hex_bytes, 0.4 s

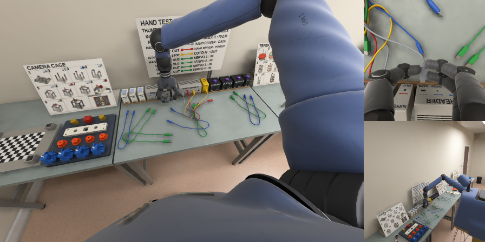R -89 559 607, 1 100 -5, -98 0 -18, 8, tips 0 -18 158, 15 9 160, -15 16 160. Base. Head -12 52. Camera 614, 0 79 61, 100 0 0

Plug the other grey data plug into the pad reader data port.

69884289C80F8157C8FFF800800800800800800800800800800800800800800
